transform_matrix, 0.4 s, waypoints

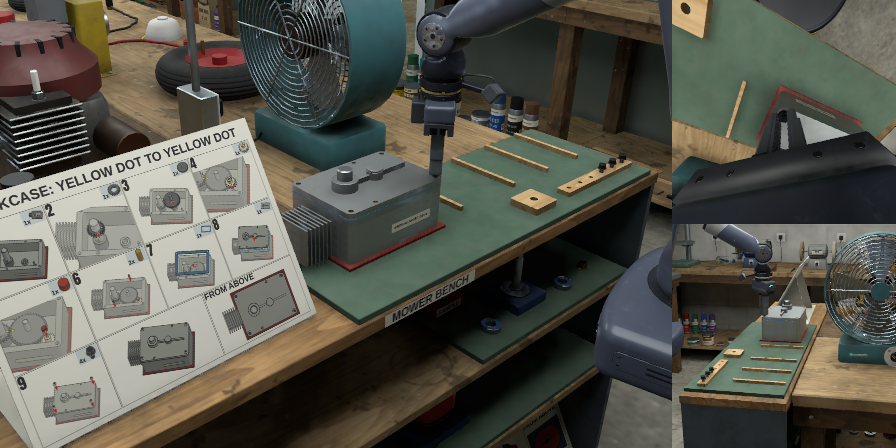R 506 2 129, 0 0 -100, -48 88 0, 12. Base. Camera -48 1046 653, 52 -71 -48, -81 -59 0
matrix: -0.879 -0.478 0.004 0.506 -0.478 0.879 0.000 0.002 -0.003 -0.001 -1.000 0.129; gripper: 0.012
base: 0.000 0.000 0.000

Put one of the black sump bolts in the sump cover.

matrix: -0.892 -0.453 0.003 0.506 -0.453 0.892 0.000 0.002 -0.003 -0.001 -1.000 0.130; gripper: 0.027
